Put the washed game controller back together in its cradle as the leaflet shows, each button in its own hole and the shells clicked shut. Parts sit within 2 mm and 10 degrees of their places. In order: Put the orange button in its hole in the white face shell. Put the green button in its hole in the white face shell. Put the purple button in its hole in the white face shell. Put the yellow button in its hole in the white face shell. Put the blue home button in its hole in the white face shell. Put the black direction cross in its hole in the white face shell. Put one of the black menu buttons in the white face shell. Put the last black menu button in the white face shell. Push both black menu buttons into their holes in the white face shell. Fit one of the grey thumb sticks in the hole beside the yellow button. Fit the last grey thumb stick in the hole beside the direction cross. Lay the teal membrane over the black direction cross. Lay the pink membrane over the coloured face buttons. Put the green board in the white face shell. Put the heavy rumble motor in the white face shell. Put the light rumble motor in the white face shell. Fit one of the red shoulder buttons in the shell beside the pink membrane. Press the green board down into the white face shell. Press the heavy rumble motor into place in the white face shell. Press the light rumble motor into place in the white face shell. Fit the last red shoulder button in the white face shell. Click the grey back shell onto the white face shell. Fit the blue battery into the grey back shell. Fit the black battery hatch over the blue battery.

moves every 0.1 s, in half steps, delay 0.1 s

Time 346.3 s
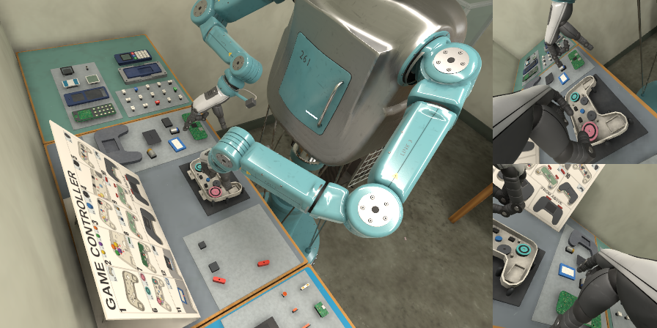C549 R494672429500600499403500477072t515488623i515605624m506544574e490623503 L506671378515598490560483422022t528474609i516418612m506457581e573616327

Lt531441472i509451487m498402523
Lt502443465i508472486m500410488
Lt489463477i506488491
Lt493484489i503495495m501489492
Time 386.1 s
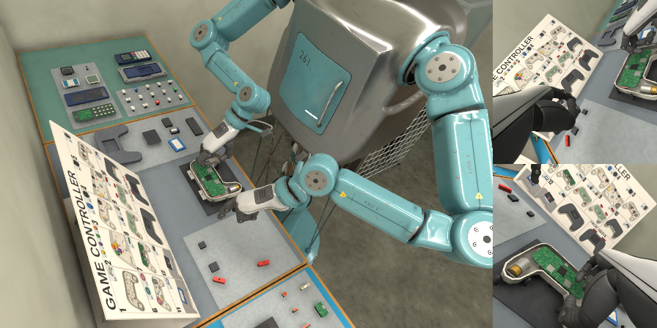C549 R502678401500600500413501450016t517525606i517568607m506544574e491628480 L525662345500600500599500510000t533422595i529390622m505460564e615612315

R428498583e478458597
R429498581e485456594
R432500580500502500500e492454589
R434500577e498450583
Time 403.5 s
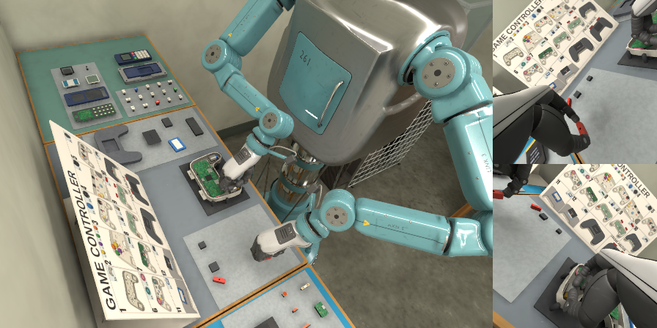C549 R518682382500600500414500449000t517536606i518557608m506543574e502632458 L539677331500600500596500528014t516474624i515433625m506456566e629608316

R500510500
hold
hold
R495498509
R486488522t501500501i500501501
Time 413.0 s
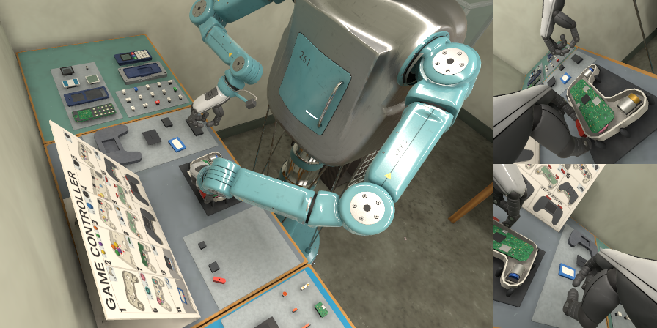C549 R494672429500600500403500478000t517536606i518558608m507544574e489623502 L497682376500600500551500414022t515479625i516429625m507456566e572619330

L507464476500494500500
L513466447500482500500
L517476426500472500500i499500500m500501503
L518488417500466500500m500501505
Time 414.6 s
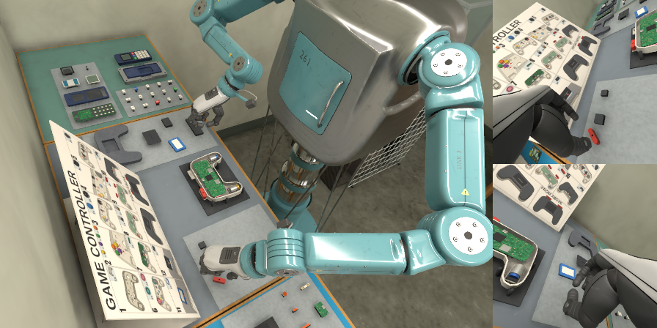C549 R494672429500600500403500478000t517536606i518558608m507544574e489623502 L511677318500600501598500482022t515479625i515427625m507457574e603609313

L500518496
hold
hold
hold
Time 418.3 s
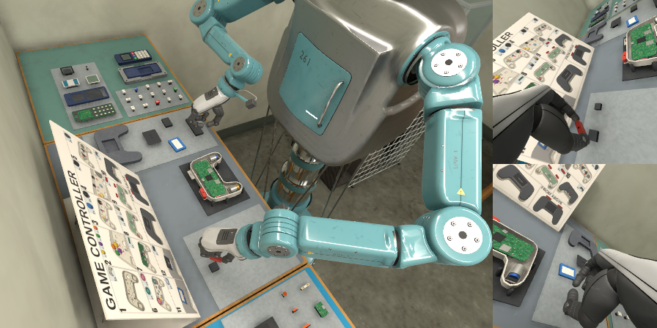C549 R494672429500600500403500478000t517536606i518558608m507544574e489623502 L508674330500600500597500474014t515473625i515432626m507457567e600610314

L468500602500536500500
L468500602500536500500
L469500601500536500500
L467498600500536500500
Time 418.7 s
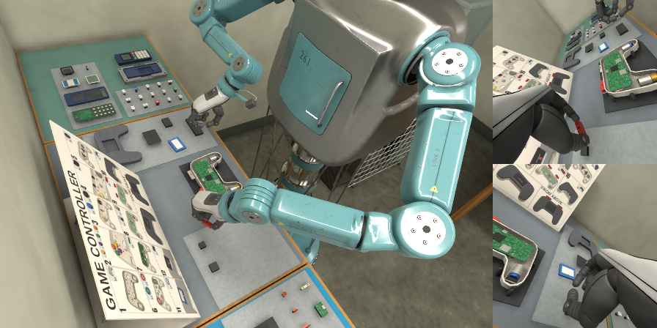C549 R494672429500600500403500478000t517536606i518558608m507544574e489623502 L502674352500600500587500450014t515473625i515432626m507457567e589614318

L467500600500538500500e429504536
L466500599502536501500
L466500594502534501500
L470502587500532500500
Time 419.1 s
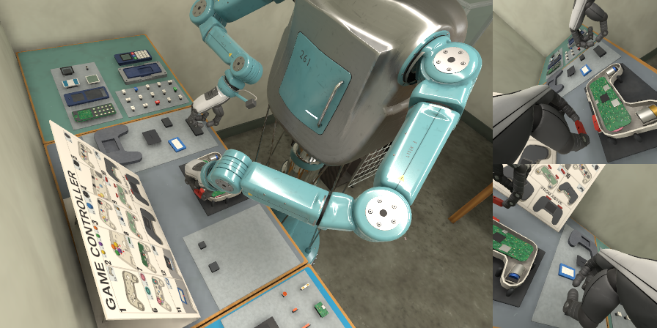C549 R494672429500600500403500478000t517536606i518558608m507544574e489623502 L494674374500600500570500428014t515473625i515432626m507457567e574615326

L476504574500522500500
L480508560500512500500
L487514537500506500500
L495514516
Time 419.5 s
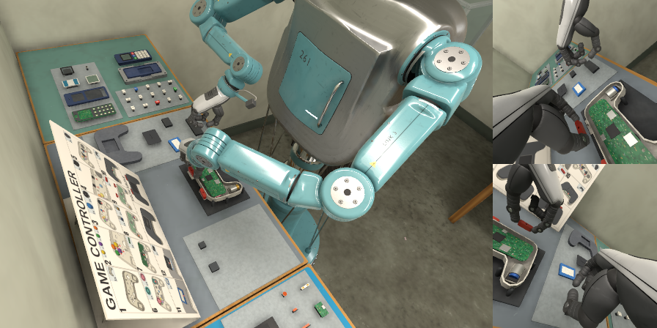C549 R494672429500600500403500478000t517536606i518558608m507544574e489623502 L489675390500600500556500417014t515473625i515432626m507456567e563617337

L500510504
Lt501494499m500499499
hold
hold
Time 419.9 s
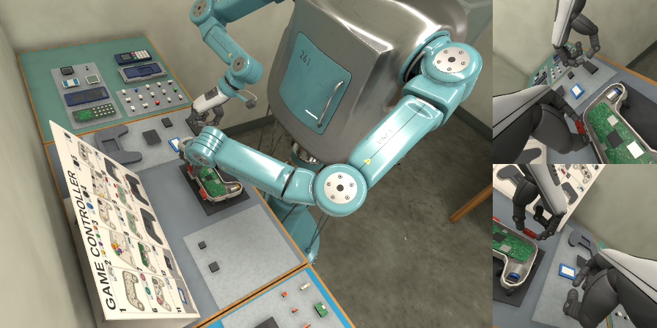C549 R494672429500600500403500478000t517536606i518558608m507544574e489623502 L488677392500600500555500417014t515473625i515432626m507456567e562618339

L502506501
L502512501500498500500
L501512503
L500510500
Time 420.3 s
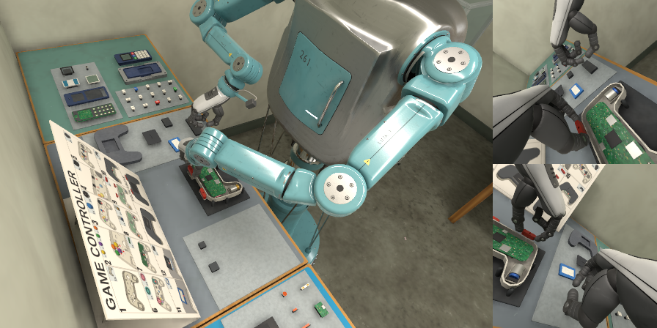C549 R494672429500600500403500478000t517536606i518558608m507544574e489623502 L488678392500600500556500417014t515473625i515432626m507456566e562618339

L500512500
L500514500
hold
hold
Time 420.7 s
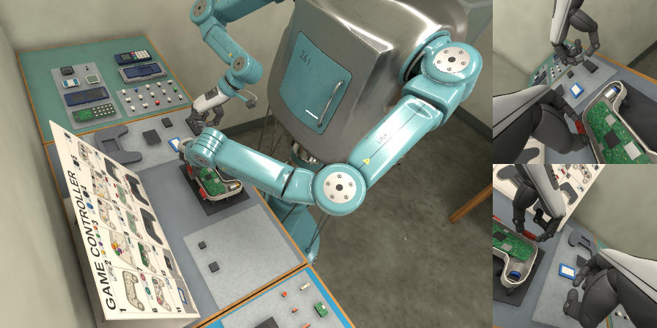C549 R494672429500600500403500478000t517536606i518558608m507544574e489623502 L488678393500600500556500417014t515473625i515432626m507456566e562618339

L503510499
L503508499
L503506499
L503504499
L503502499
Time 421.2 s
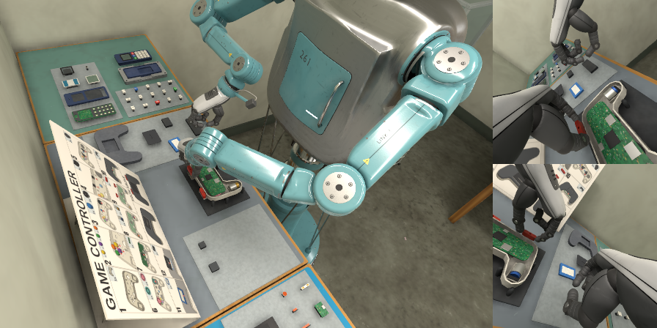C549 R494672429500600500403500478000t517536606i518558608m507544574e489623502 L488678393500600500556500417014t515473625i515432626m507456566e562618339

hold
L500502500
hold
L500500500
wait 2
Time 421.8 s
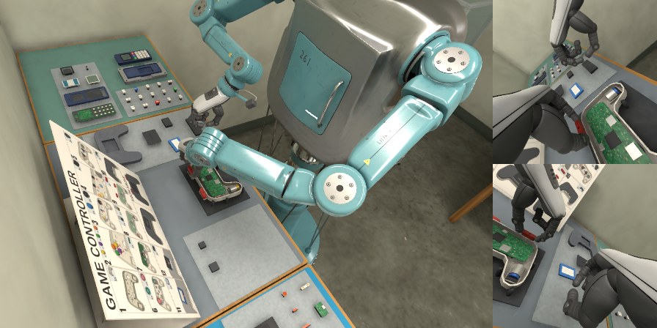C549 R494672429500600500403500478000t517536606i518558608m507544574e489623502 L488678393500600500556500417014t515473625i515432626m507456566e562618339

L500498500
hold
L498498499
L498498499
hold
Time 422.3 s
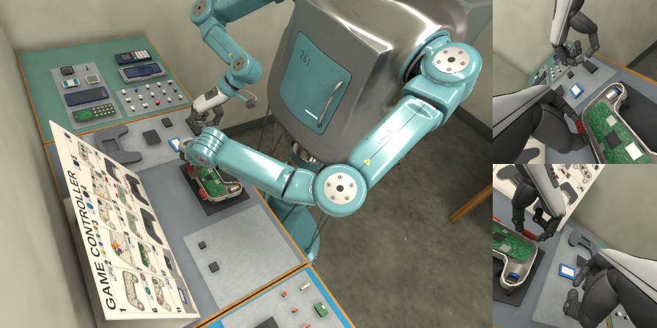C549 R494672429500600500403500478000t517536606i518558608m507544574e489623502 L488678393500600500556500417014t515473625i515432626m507456566e562618339

hold
hold
L486500492
L473502483
L466506479
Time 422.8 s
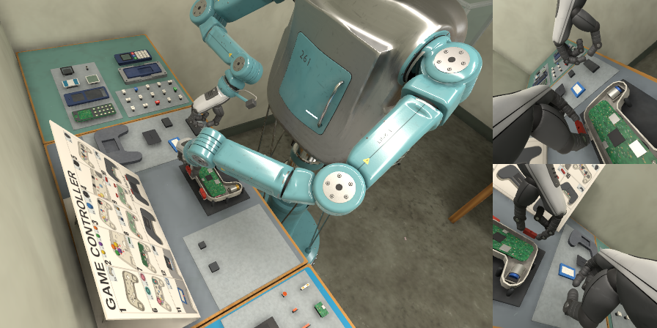C549 R494672429500600500403500478000t517536606i518558608m507544574e489623502 L486677391500600500556500417014t515473625i515432626m507456566e561618339

L467514477
L477524484
L488534493
L497532498
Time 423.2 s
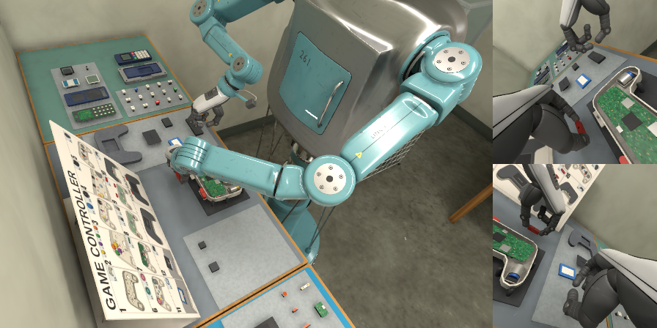C549 R494672429500600500403500478000t517536606i518558608m507544574e489623502 L480681387501600501556500417014t515473625i515432626m507456566e557618344

L499520502
L500512500t502495499
L500510500
L500506500
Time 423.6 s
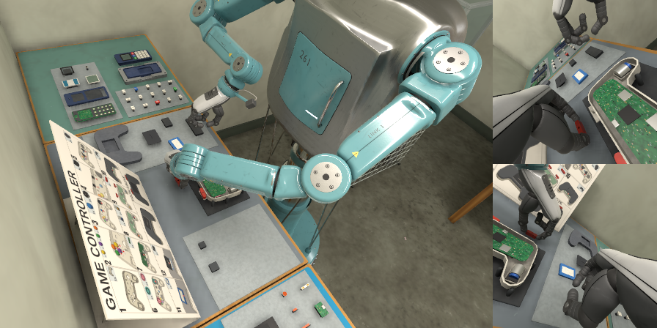C549 R494672429500600500403500478000t517536606i518558608m507544574e489623502 L480686387500600500556500417014t516473625i515432626m507456566e557620346

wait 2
Lt500497499i500503499
Lt499500500i500501500
Lt500501500i500499500
Lt500502500i500498500
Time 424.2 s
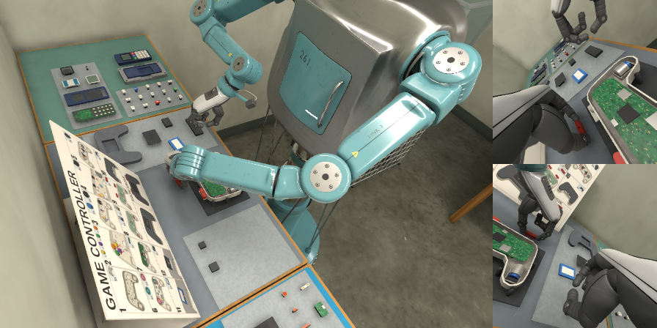C549 R494672429500600500403500478000t517536606i518558608m507544574e489623502 L480686387500600500556500417015t516473625i515431625m507456566e557620347

Lt500502500i500497500
Lt500503500i500497500
Lt500504500m500501503
Lm500501505
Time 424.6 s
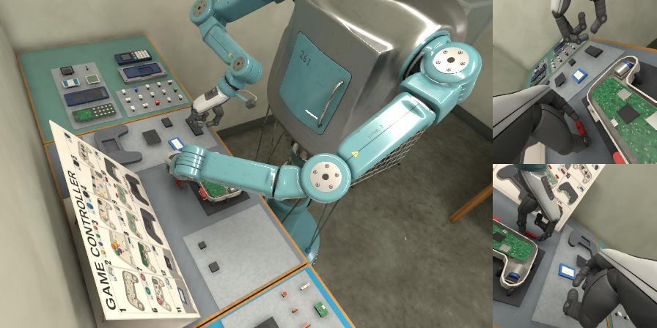C549 R494672429500600500403500478000t517536606i518558608m507544574e489623502 L480686387500600500556500417019t516476625i515428626m507456566e557620347

Lt499502500m500500506
Lm500500505
hold
hold
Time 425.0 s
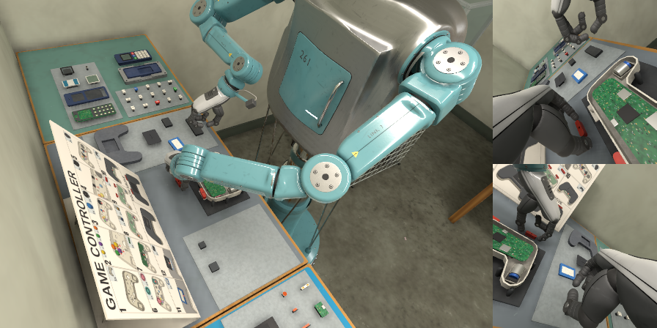C549 R494672429500600500403500478000t517536606i518558608m507544574e489623502 L480686387500600500556500417022t516479625i515427626m507456572e557620347

Lt500493500i500506500
hold
Lt500493500i500506500
Lt500498499i500502499
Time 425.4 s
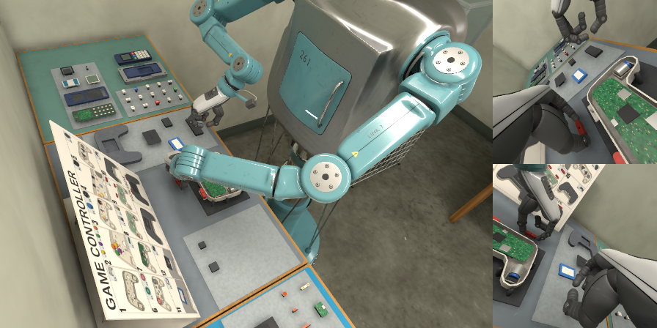C549 R494672429500600500403500478000t517536606i518558608m507544574e489623502 L480686387500600500556500417015t515474625i515431626m507457574e557620347

Lt500495498i501506498m499500499
Lt500494498m500500497
hold
Lm500500497
Lm500500497
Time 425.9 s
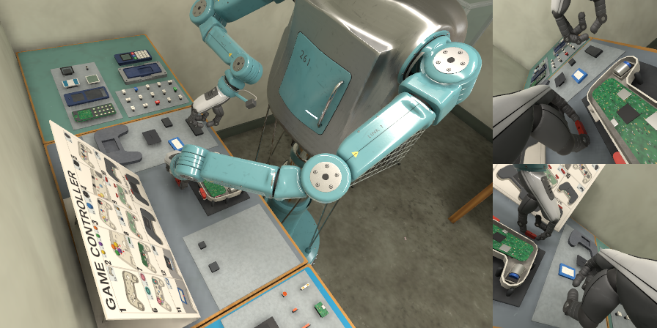C549 R494672429500600500403500478000t517536606i518558608m507544574e489623502 L480686387500600500556500417014t515473624i516432625m507456571e557620347

Lm500500497
hold
L500494500m500499498
L500486500
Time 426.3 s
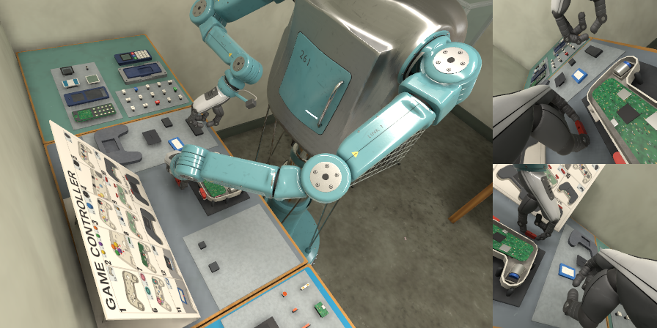C549 R494672429500600500403500478000t517536606i518558608m507544574e489623502 L480686387500600500556500417014t515473624i516432625m507456568e557620347

L504474500500502500500
L508462502500504500500e503482476
L515464507500504500500
L527478517500504500500
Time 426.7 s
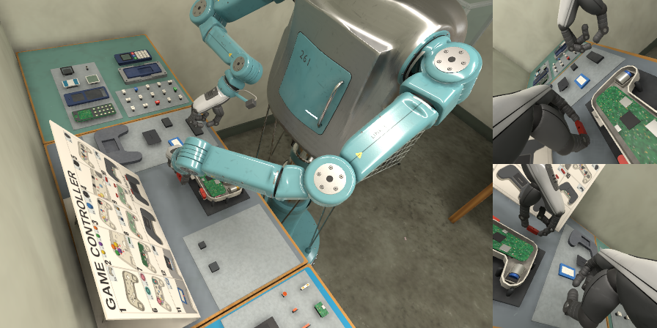C549 R494672429500600500403500478000t517536606i518558608m507544574e489623502 L481680388500600500554500416014t515473624i516432625m507455567e557618344

L531490519500504500500
L526498516500504500500
L516500512
L510500506
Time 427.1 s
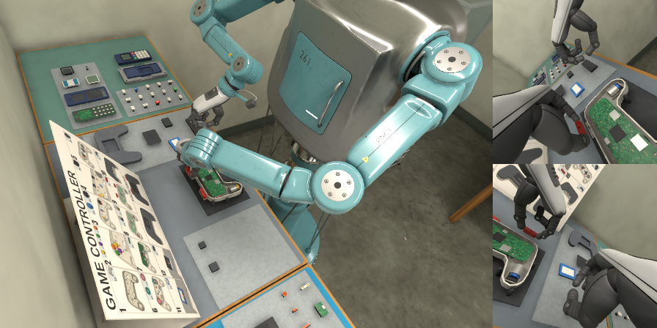C549 R494672429500600500403500478000t517536606i518558608m507544574e489623502 L487678392500600500552500415014t515473624i516432625m507455567e560618340

L507500504
hold
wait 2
L500502500
L500506500
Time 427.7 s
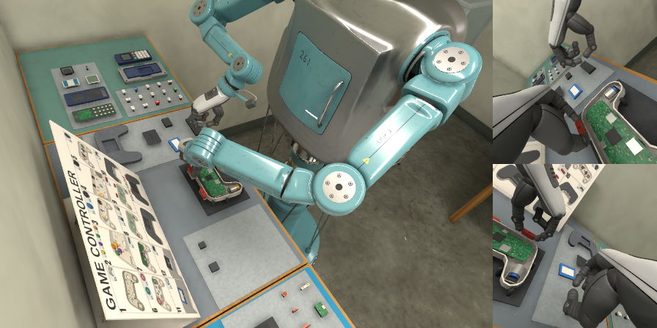C549 R494672429500600500403500478000t517536606i518558608m507544574e489623502 L488678392500600500552500415014t515473624i516432625m507455567e561618339

L499506502
L499504502
L500504500
L500504500t502494499i500505499
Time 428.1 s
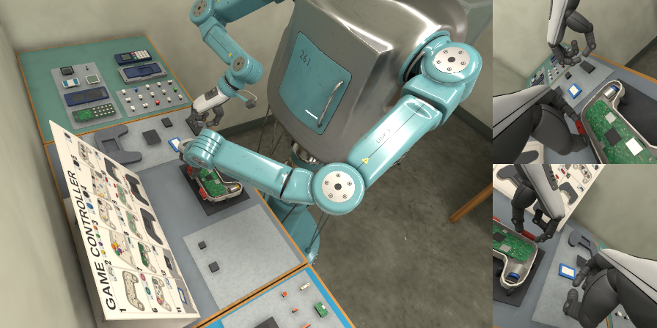C549 R494672429500600500403500478000t517536606i518558608m507544574e489623502 L488679392500600500552500415014t515473624i516432625m507455567e561618340

L500504500
L500504500
L500504500t501495499
hold
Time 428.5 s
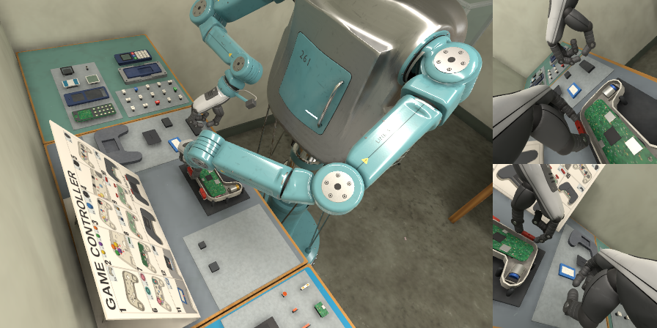C549 R494672429500600500403500478000t517536606i518558608m507544574e489623502 L488679392500600500552500415014t516473624i515432625m507455567e561619340

hold
L500504500500504500500
L501504498500506500500
L501504498500506500500
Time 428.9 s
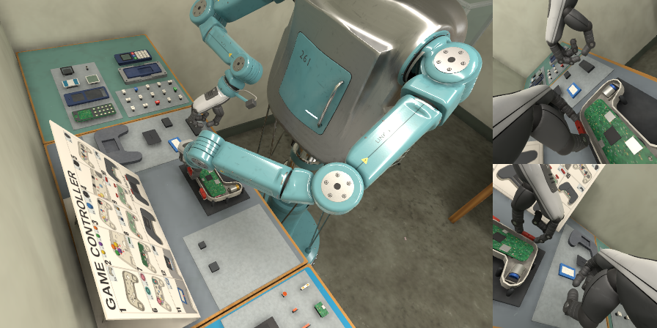C549 R494672429500600500403500478000t517536606i518558608m507544574e489623502 L488680392500600500551500414014t515473624i515432625m507455567e561619340

L501506498500504500500
Lt501496499i500504499
L500504500m500501501
hold
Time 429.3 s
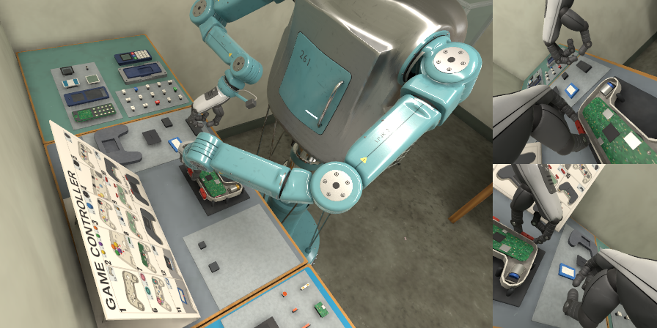C549 R494672429500600500403500478000t517536606i518558608m507544574e489623502 L488681392500600500548500413014t515473624i515432625m507455567e561619341

hold
hold
L500504500
L500506500
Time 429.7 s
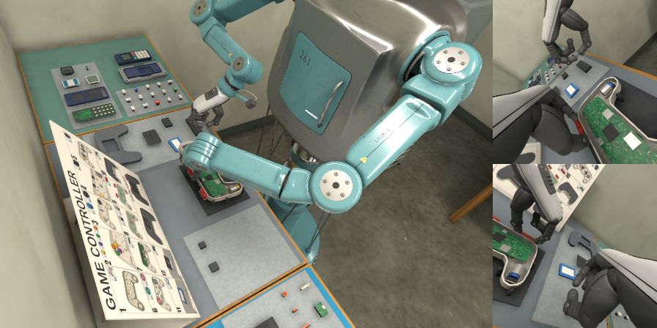C549 R494672429500600500403500478000t517536606i518558608m507544574e489623502 L488681392500600500548500412014t515473624i515432625m507456568e561619341

L500508500
hold
L500506500
hold
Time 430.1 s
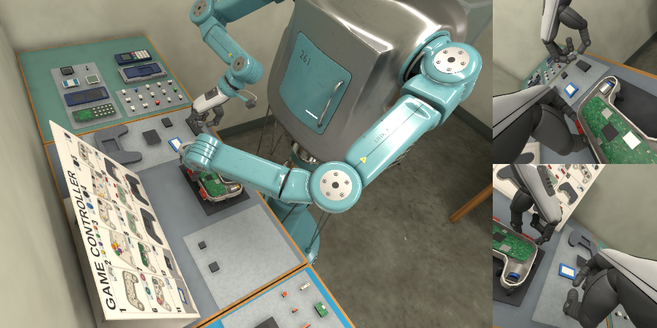C549 R494672429500600500403500478000t517536606i518558608m507544574e489623502 L488682392500600500548500412014t515473624i515432625m507456568e561619341

Lt501495499i501505499
Li501506499
Lm500500499
hold
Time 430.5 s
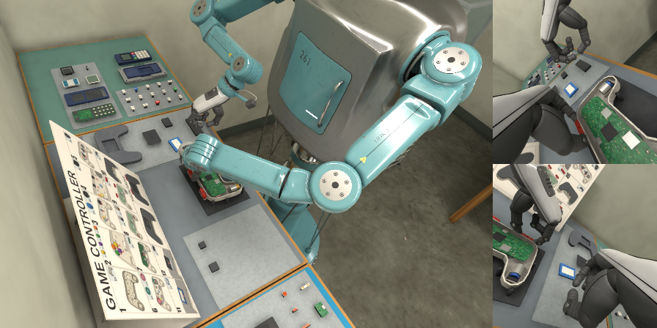C549 R494672429500600500403500478000t517536606i518558608m507544574e489623502 L488682392500600500548500412014t515473624i515432625m507456568e561619341

hold
Rt500497505i499503505m499500504 L500504500
Rt500484515i497519516m499501520
Rt499467518i499535517m497522542
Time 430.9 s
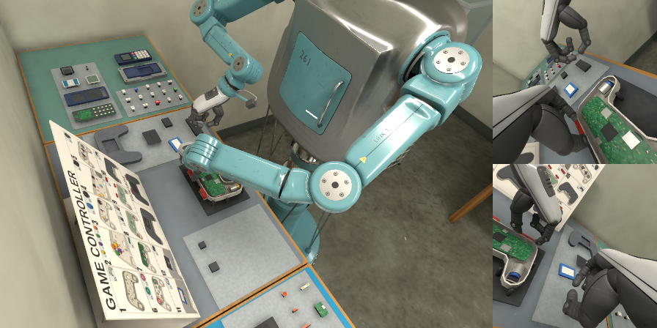C549 R494672429500600500403500478003t517534609i518561612m506543577e489623502 L488682392500600500548500412014t515473624i515432625m507456567e561619341

Rt500463512i501538509m497555544
Rt499471503i505527500m498553528
Rt498483498m501535508
Rt498492498i503505499m501518500
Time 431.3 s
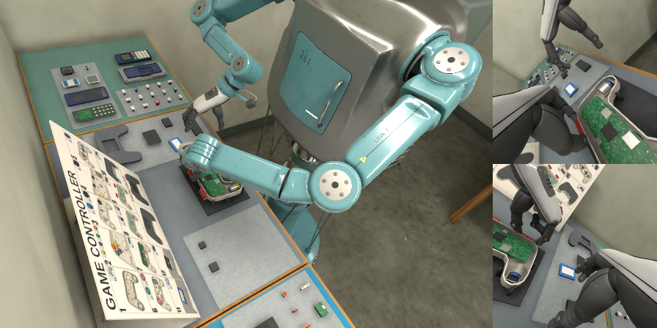C549 R494672429500600500403500478090t517494625i519603625m503594626e489623502 L488682392500600500548500412014t515473624i515432625m507456567e561619341

Rt499496499
hold
R494500499t500507501i500492501m500496499 Lt500496500i500503500
R478500498t500509501i500488501m500489500 Lt500499500i500501500
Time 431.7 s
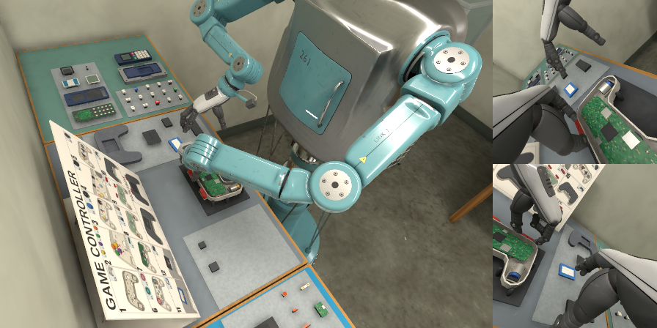C549 R494672429500600500403500478096t515488623i521605624m504606626e489623502 L488682392500600500548500412014t515473624i515432625m507456567e561619341

R454502495500496500500i500493501m500488500 Lt500501500i500499500
R426502490500492500500t500505500i500496500m500495500 Lt500502500i500499500
R408502486500488500500t500502500m500501500e476460516 L500498500t500502500i500498500
R398504487500486500500t500510501i500493500m500498500e477458514 L502480501t501502500i500498500
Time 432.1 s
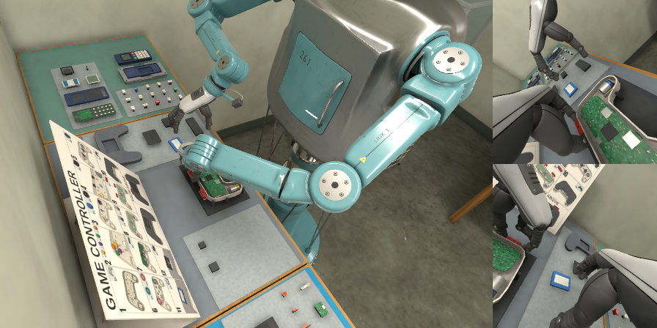C549 R482673428500600500404500474082t515498624i521595626m504595625e487619504 L488682392500600500548500412016t515475624i515431625m507456567e561619341

R392506488500486500500t500501500i500501500m500499500e481464512 L502462497500496500500t501502500
R391504490500484500500i500501500m500498500e484468507 L509448485500486500500
R391502490500484500500t500497500m500499500e483472501 L519448469500476500500t500502500m500500502
R391502487497484501500t500499500e485476491 L528462458500468500500m500500505
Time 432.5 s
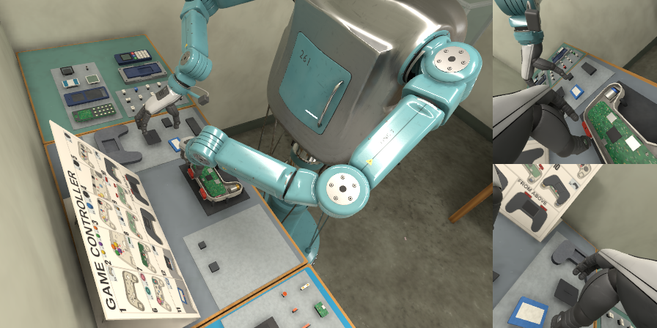C549 R459674425500600501407501463078t515501624i521593626m504594625e482611506 L489673390500600500555500416019t515477624i515429625m507456567e562617337

R392502485497484501500 L534476453501464498500i500499500m500500506
R396502486499486502500 L538484453501464498500
R407506488500488500500 L540492454500464500500
R423504488500490500500 L541494455500464500500m500500502
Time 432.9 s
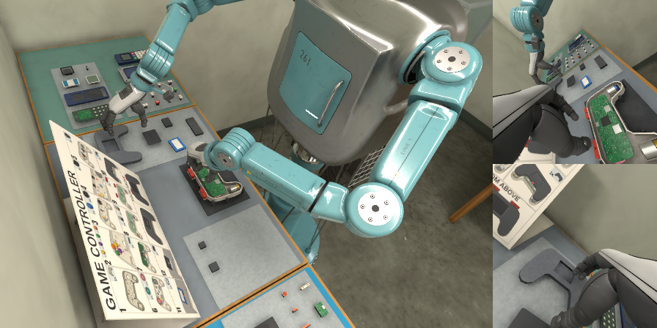C549 R436675422500600501412501453078t515500625i521593626m504593625e479607503 L497668380500600500574500433021t515478624i515428625m507457573e573615327

R440500491499494502500 L543492453500464500500
R459500494499496502500 L541488452500462500500
R474502496 L539488451501462498500
R489502498 L537490450501464498500
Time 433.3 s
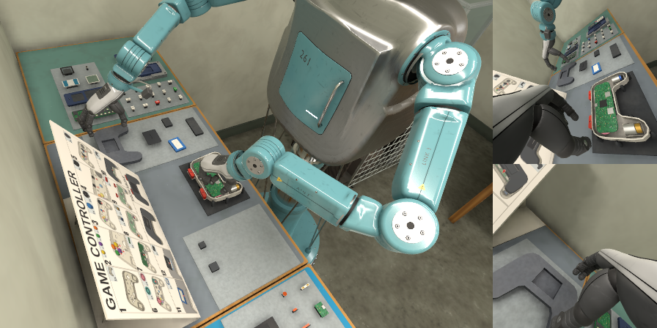C549 R425675420500600500414500449078t515500625i521593626m504593625e477606496 L506666370500600500590501457021t515478624i515428625m507457574e587615321

L539492451500464500500e552490480
L538492453500464500500
L538492453498464499500
L537492450500464500500
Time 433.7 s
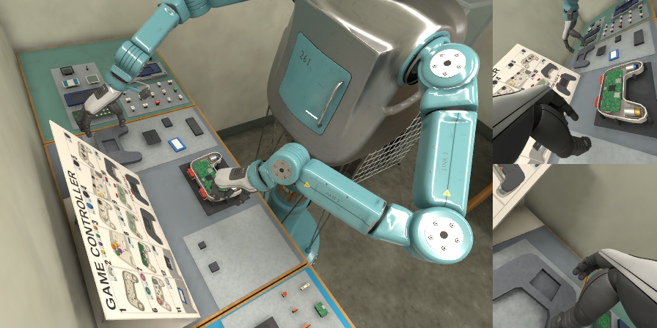C549 R424675420500600500414500449078t515500625i521593626m504593625e477606496 L514664359500600500598500483021t515478624i515428625m507457574e599614316

L539492451500464500500
L536492452500470500500
L533496457498478499500
L524498468498488499500
